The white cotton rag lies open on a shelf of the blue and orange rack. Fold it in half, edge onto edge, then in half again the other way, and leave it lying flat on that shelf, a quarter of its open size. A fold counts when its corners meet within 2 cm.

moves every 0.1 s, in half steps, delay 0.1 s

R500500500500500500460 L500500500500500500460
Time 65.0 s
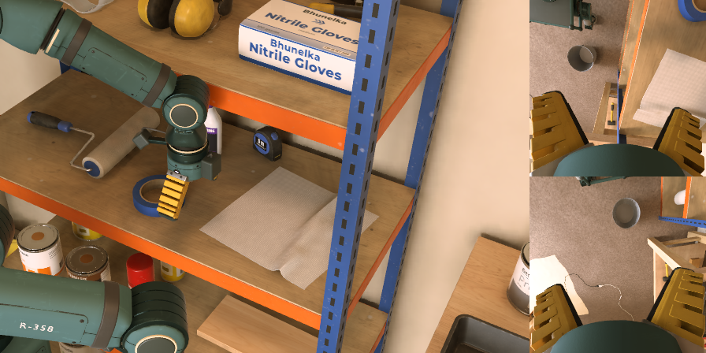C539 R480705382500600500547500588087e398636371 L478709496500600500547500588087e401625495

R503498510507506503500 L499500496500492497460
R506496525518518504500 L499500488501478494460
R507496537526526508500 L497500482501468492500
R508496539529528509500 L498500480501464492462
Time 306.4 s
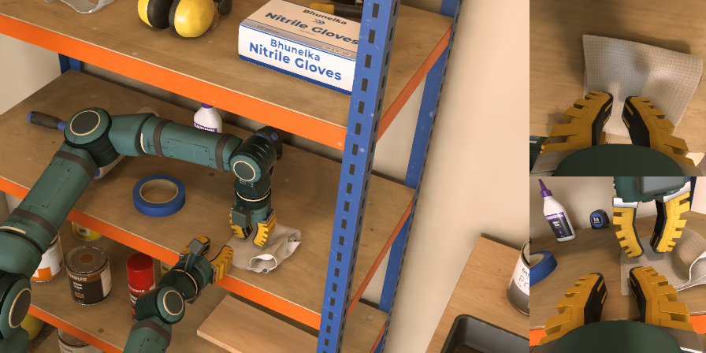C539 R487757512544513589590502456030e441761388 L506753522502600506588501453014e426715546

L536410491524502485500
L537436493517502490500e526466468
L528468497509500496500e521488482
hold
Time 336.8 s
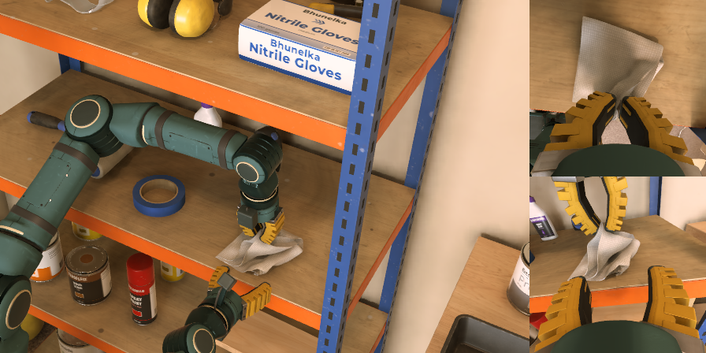C539 R503754488544514589590500456062e440742371 L510743511506599512588500452007e430704539

R510488530500488500500
R513484538500488500500
R513486532501492502500
R513492532500496500500
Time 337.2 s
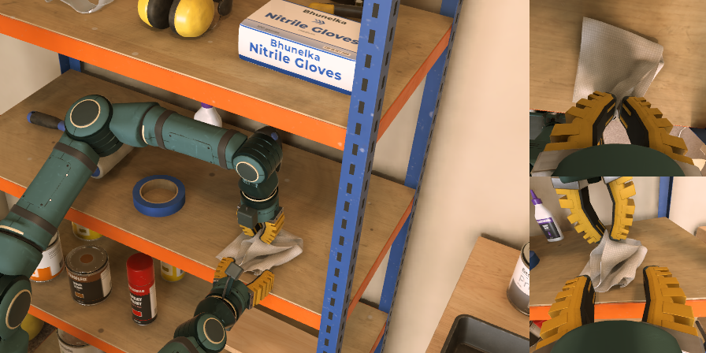C539 R505752495537514592593500462031e440729381 L510743512506599512588500452007e430704539

R513498532500498500500
R512502531
R512504523
R509510516
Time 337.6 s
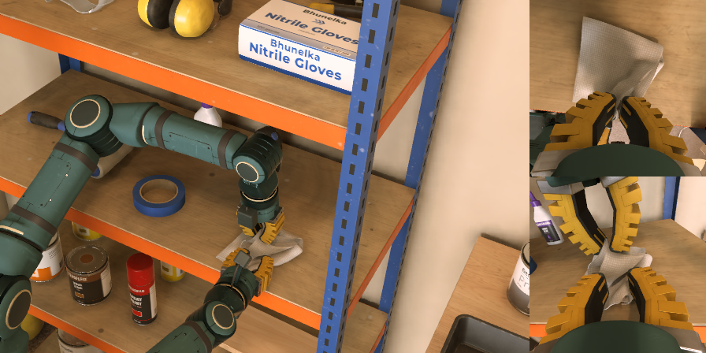C539 R507752500536514592593500463026e440727389 L510743512506599512588500452007e430704539

R504516509
R501522504
R500520500
R500518500
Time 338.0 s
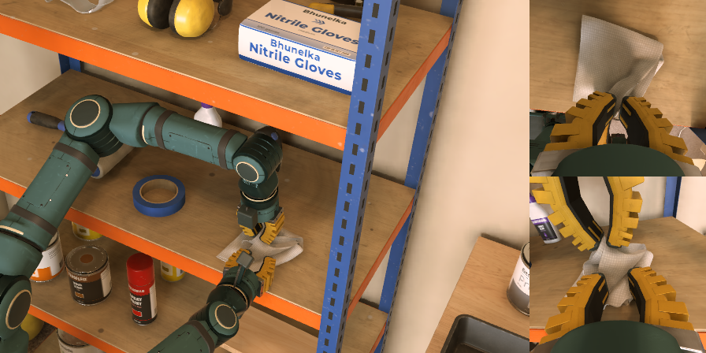C539 R508755502537514592593500463026e440730391 L510743512506599512588500452007e430704539

R500514500
R501512502
R500508500 L500500500500500500493
R500506500
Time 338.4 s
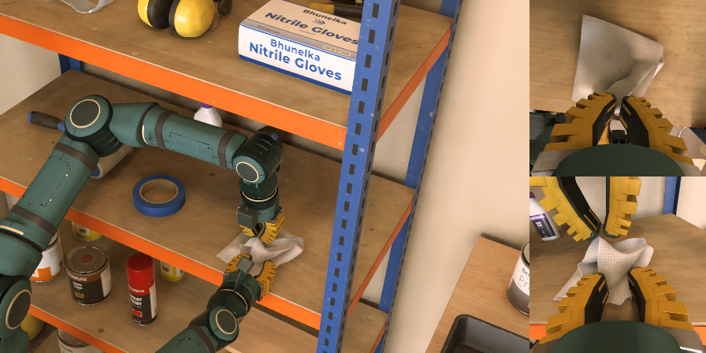C539 R508757502537514592593500463026e441732391 L510742512506599512588500452007e430704539

R500500500
hold
hold
hold
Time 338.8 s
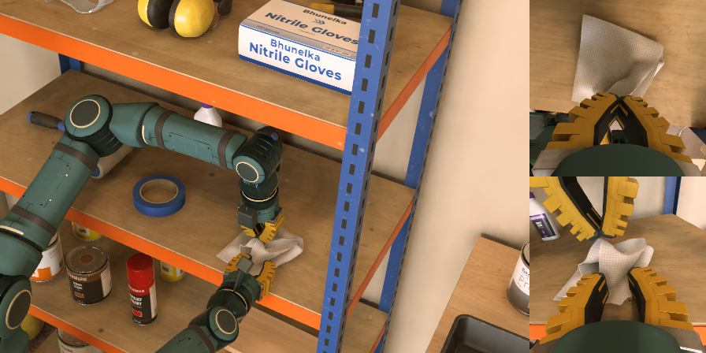C539 R508757502537514592593500463026e441732391 L510743512506599512588500452000e430704539

hold
R500504500
R502508499
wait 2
L505496506500500500540
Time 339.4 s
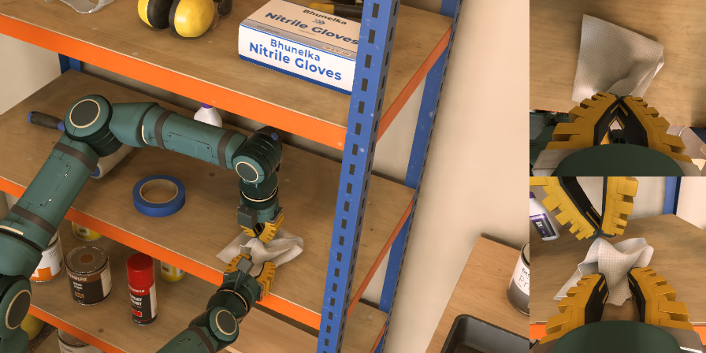C539 R508757502537513592593500463026e441733391 L510742511506599512588500452000e430704539

R500504500497500500500 L508488511500500500540
R500498497 L508484514500500500540
R498490494 L508486514500500500540
R497484490 L508486514500500500531
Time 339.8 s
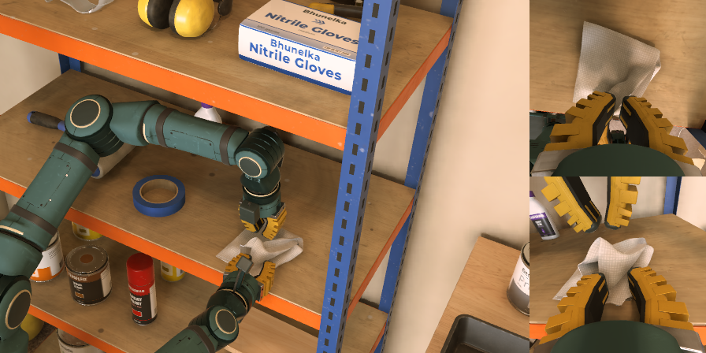C539 R508757502537514592593500463026e441731391 L511740514506599512588500452032e430704538

R494482485 L509486513
R487486472 L506490508
R482488461500500500534
R475492456
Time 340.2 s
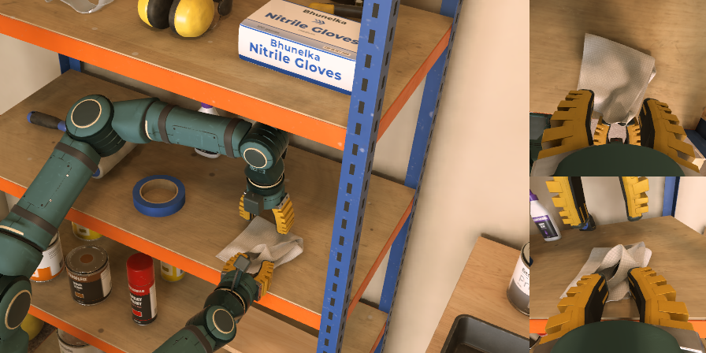C539 R507754499537515592593500463026e440729387 L513738516506599512588500452052e431703538

R469496458500502500500
R458504466500510500500
R453506472500514500500
R467500482501512502500
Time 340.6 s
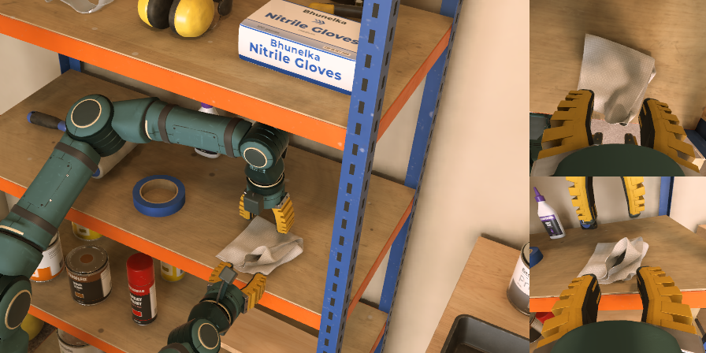C539 R499754490541515590591500459061e440744369 L513738516506599512588500452052e431703538

hold
hold
hold
hold
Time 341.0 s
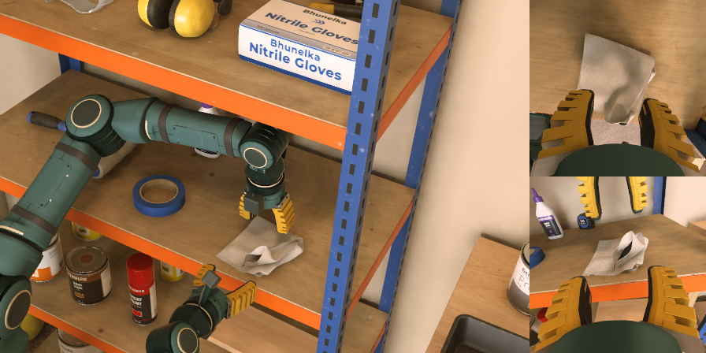C539 R496754488544515588589500455062e440749368 L513738516506599512588500452052e431703538

R500500500
R499502491 L491508511500500500460
R495506476502500499500 L477522526
R491508464 L467534536
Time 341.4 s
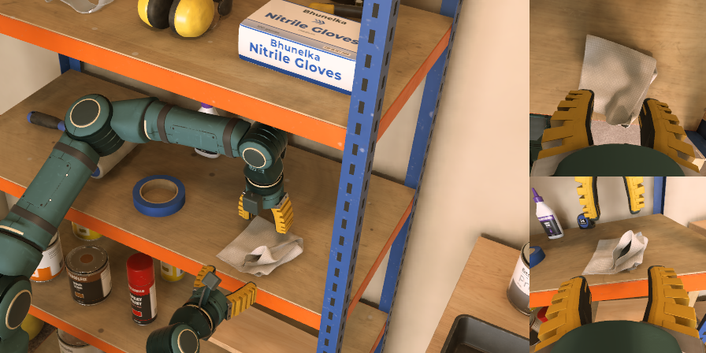C539 R496754486544514589589500455062e439750366 L511740518506599512588500452052e428704539

R491510464502500499500 L467538533e461520528
R497516468502504499500 L474544526
R499524478503506498500 L486550515500500500500
R501530487505508496500 L495552506
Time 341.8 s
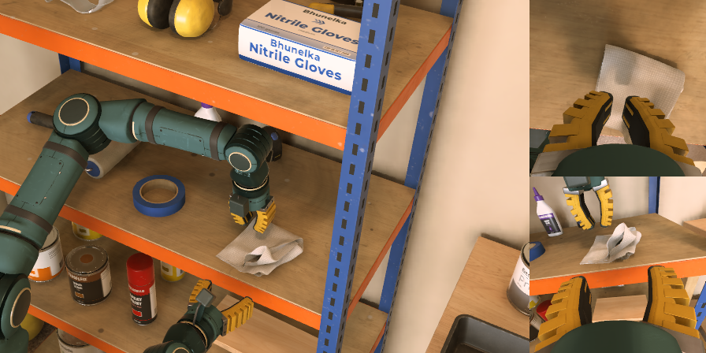C539 R495757480546512588588500453062e437757360 L505749524507599512588500452014e422708544

R504532492505510496500 L497548502
R505532494505512496500 L497540502
R505532494505512496500 L498528501
R504526495506510498500 L499518498
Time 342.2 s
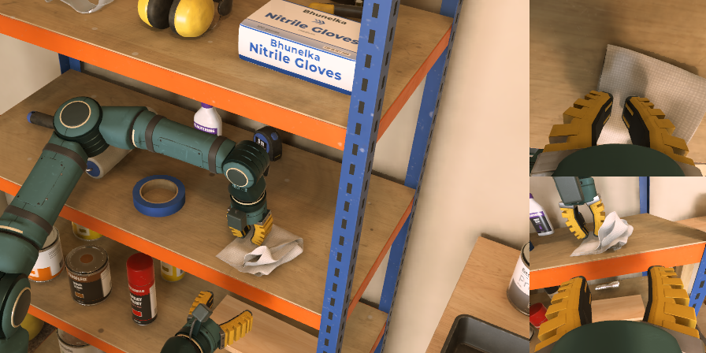C539 R496764478553508584585499447062e434773361 L505757524507599512588500452014e422710546

R502514496e491530504 L499514498e502512506
Re497506500 L496510495
R500500500 L491506484
L487506475
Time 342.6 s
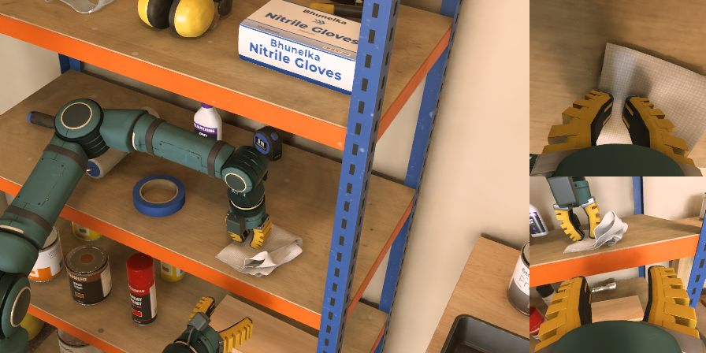C539 R496765478555507583583500445062e433777362 L504758523507599512588500452014e422711547

L484506472
L484506472
L484506472
L484506472
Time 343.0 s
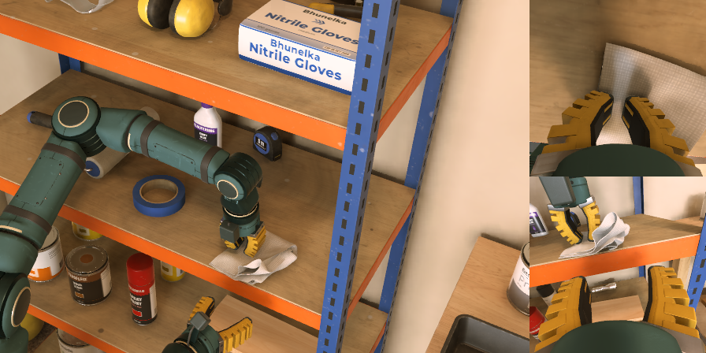C539 R496765478555507583583500445062e433777362 L501758517507599513588500452014e421710546

L484506472
L486506471
L485506469e500502500
L488506477
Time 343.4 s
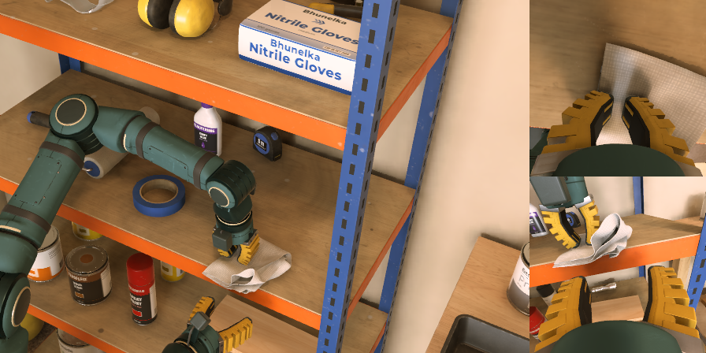C539 R496765478555507583583500445062e433777362 L498758511507599513588500452014e421708545

L493506487
hold
hold
L500506500
hold
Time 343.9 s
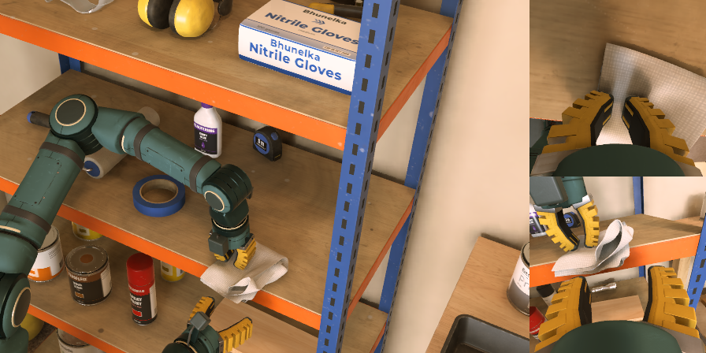C539 R496765478555507583583500445062e433777362 L497758510507599512588500452014e421708545

hold
R501512502510502493488e487540509
R502522503519504486500e472580520
R502524503521506485500e472572520
R501518502516506488500e483540510
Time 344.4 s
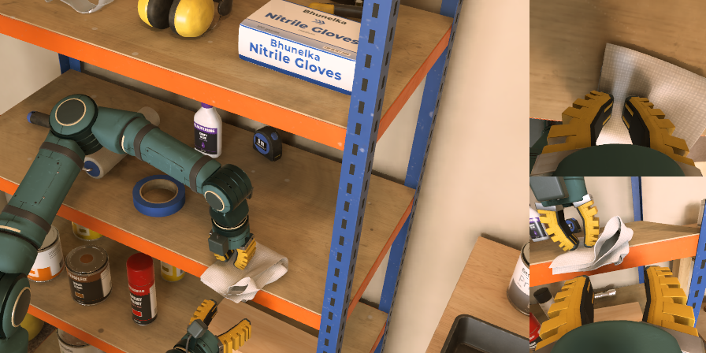C539 R496769478557494582582499443052e430788365 L497758510507599512588500452014e421708545

R501514502513504491500e492516503
R501516502511502492500e497508502
R503516500511502492500e498504501
R501516502513502491500e501500502
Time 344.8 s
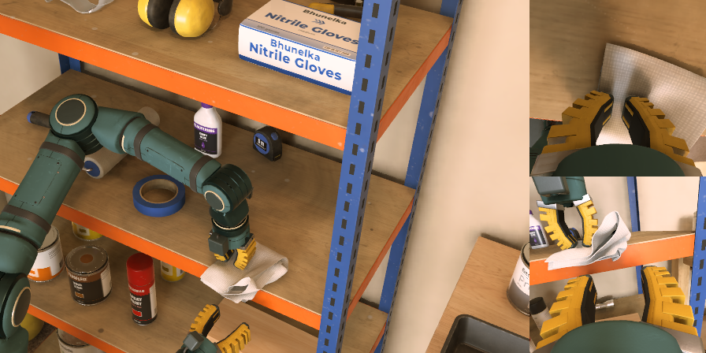C539 R496771478558485580581499441052e429790365 L497758510507599512588500452014e421708546

R501514502513504491500e502498503
R501512504513504491500e504496505
R501516504516504488500e502502513
R501522504521504485500e502504520
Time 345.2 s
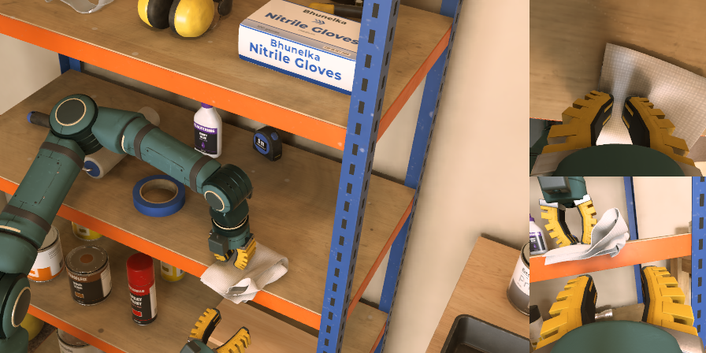C539 R496774479559474577579499439052e429789366 L497758510507599512588500452014e421708545

R500520503518502487500e503504518
R498510501510500493500e503500510
hold
hold
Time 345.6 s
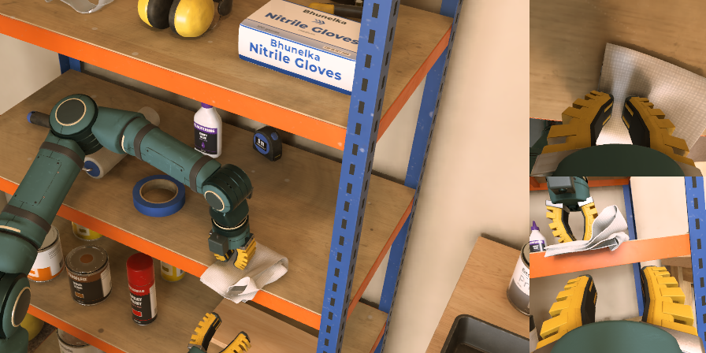C539 R496777479557463573578499438052e429790369 L497758510507599512588500452014e421708545

hold
hold
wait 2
R512494516498500504486e514478512
R521488532496500505500e528454524
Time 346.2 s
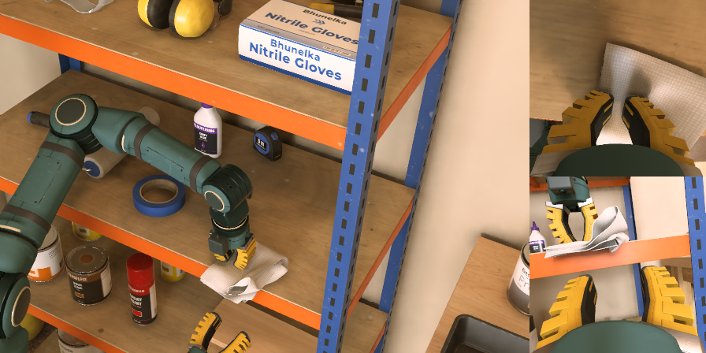C539 R496777479558463573578499438052e429790369 L497758510507599512588500452014e421708546

R525484538495500506500e534440530
R523484532493502507500e530444530
R519482523e521448519
R512480516497500502500e515460514
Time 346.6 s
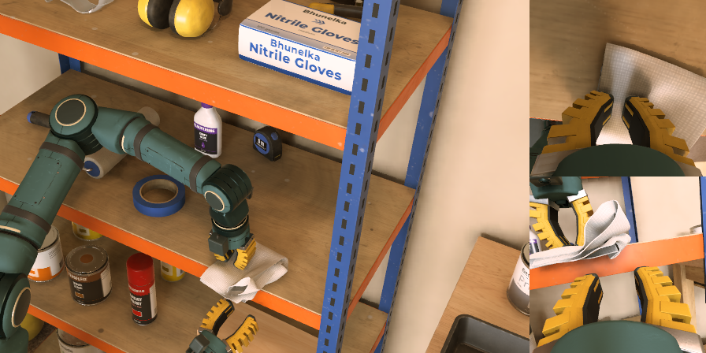C539 R501774486559468574578501438040e435780374 L497758510507599512588500452014e421709545

R507482507e511466505
R504482502e510472503
R501482502e507476500
R501484502
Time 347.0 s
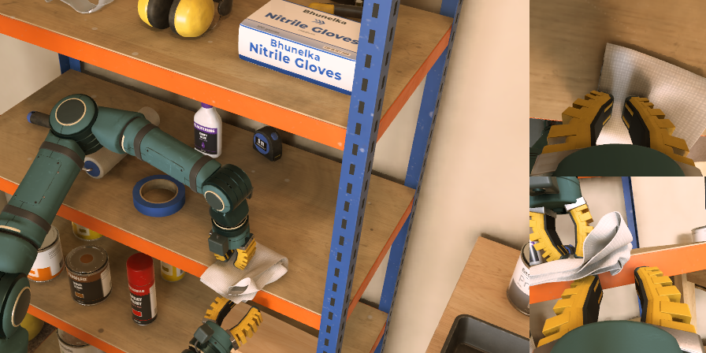C539 R502769488559469574578501438040e438771376 L497758510507599512588500452014e421708545

R501488502
hold
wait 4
R503500498500500500488
R505498496499500498474
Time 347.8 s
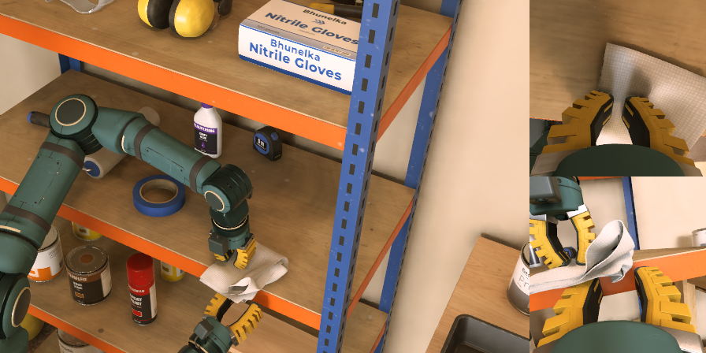C539 R502768488559469574578500438040e439770376 L497758510507599512588500452014e421708545

R505498496
R504498499500500500460
R504500499
R503500498
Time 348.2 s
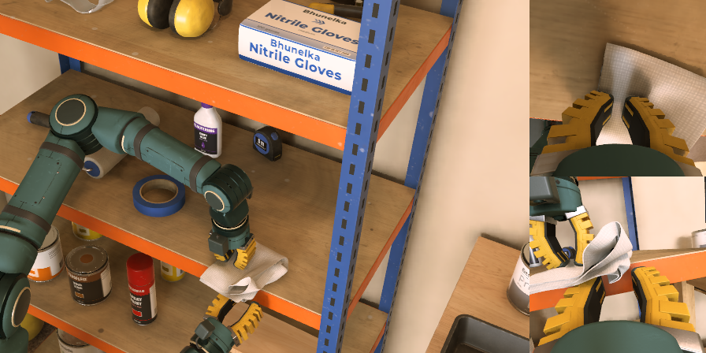C539 R503767487559469574578500438024e439770376 L497758510507599512588500452014e421708545

R503500498
R503500498
R503500498
hold
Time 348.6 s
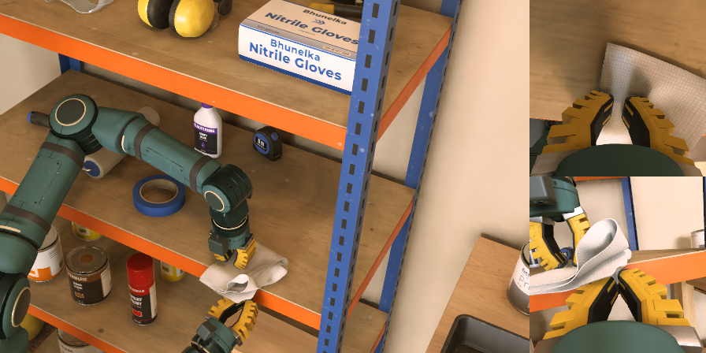C539 R504767487559469574578500438001e439770375 L497758510507599512588500452014e421708545

hold
hold
hold
hold
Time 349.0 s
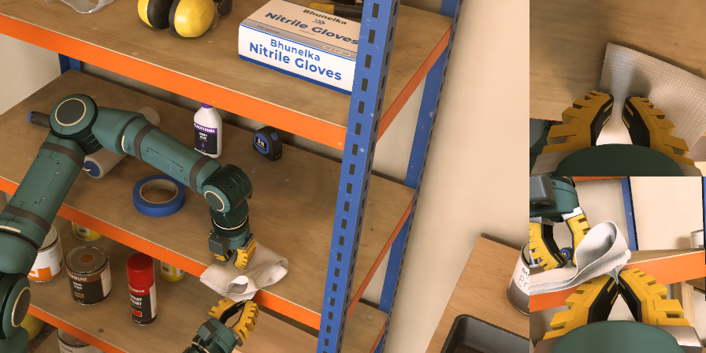C539 R504767487559469574578500438001e439770375 L497758510507599512588500452014e421708545

hold
hold
hold
hold
hold
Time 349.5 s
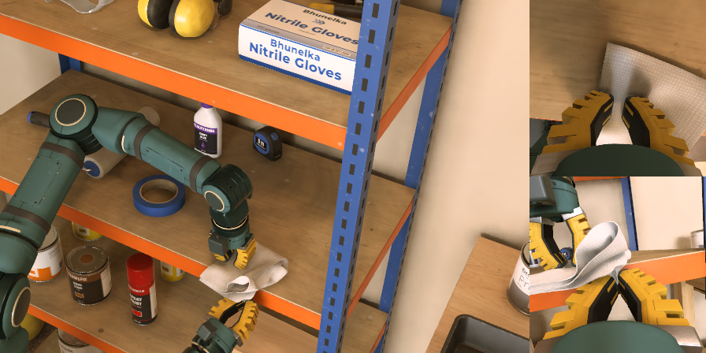C539 R504767487559469574578500438001e439770375 L497758510507599512588500452014e421708545

hold
hold
hold
hold
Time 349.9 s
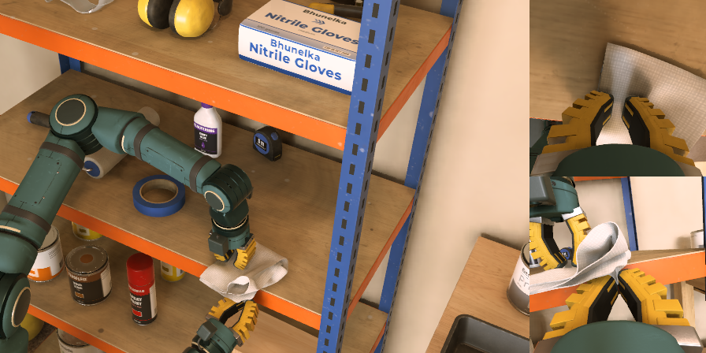C539 R504767487559469574578500438001e439770375 L497758510507599512588500452014e421708545

hold
hold
hold
hold
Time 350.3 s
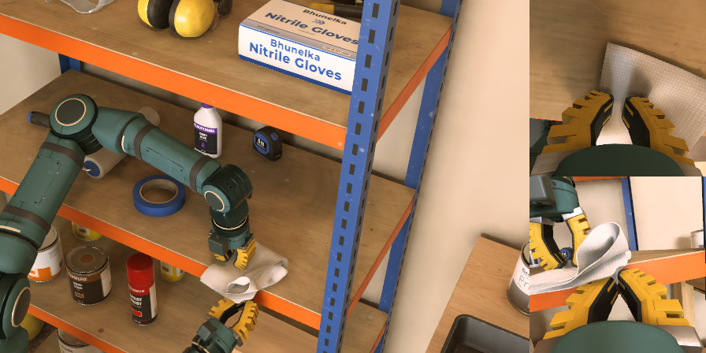C539 R504767487559469574578500438001e439770375 L497758510507599512588500452014e421708545

hold
hold
hold
hold
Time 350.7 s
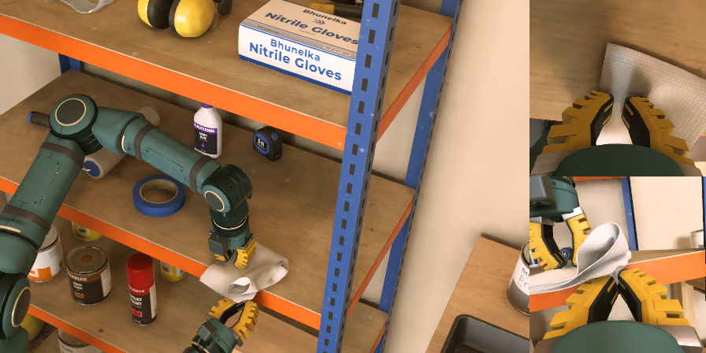C539 R504767487559469574578500438001e439770375 L497758510507599512588500452014e421708545

hold
hold
hold
hold
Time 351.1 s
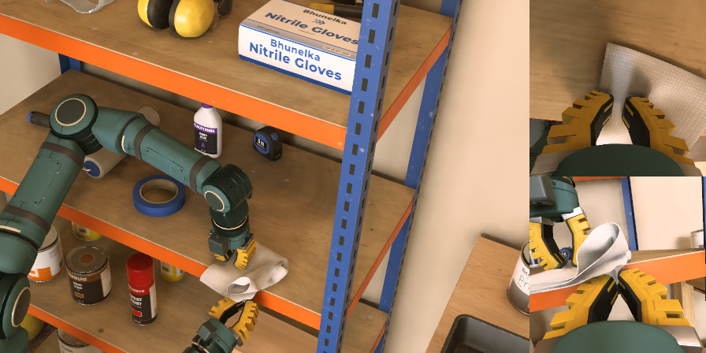C539 R504767487559469574578500438001e439770375 L497758510507599512588500452014e421708545

hold
hold
hold
hold
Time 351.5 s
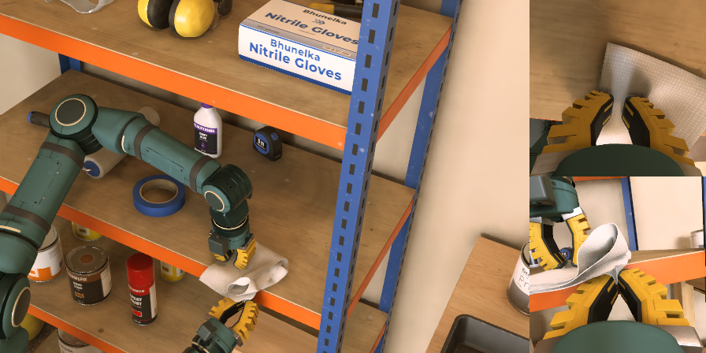C539 R504767487559469574578500438001e439770375 L497758510507599512588500452014e421708545

hold
hold
hold
hold
hold
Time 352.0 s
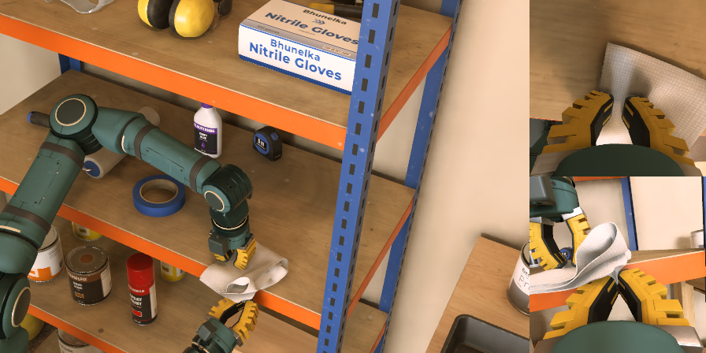C539 R504767487559469574578500438001e439770375 L497758510507599512588500452014e421708545

hold
hold
hold
hold
hold
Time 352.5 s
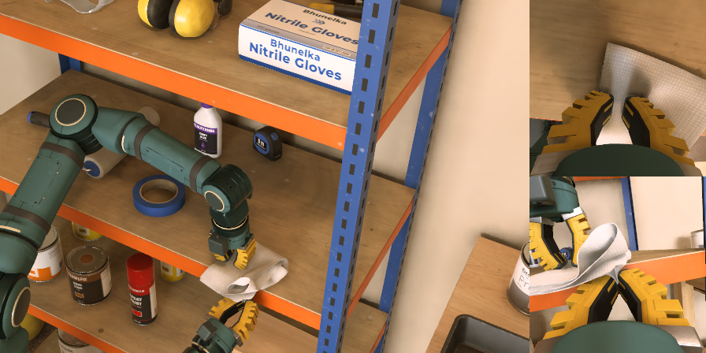C539 R504767487559469574578500438001e439770375 L497758510507599512588500452014e421708545

hold
hold
hold
hold
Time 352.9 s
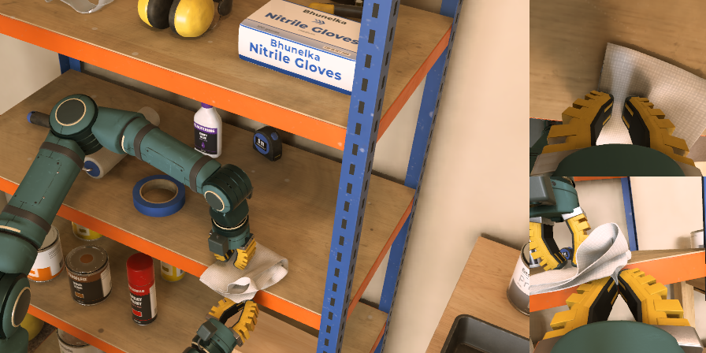C539 R504767487559469574578500438001e439770375 L497758510507599512588500452014e421708545

hold
hold
hold
hold
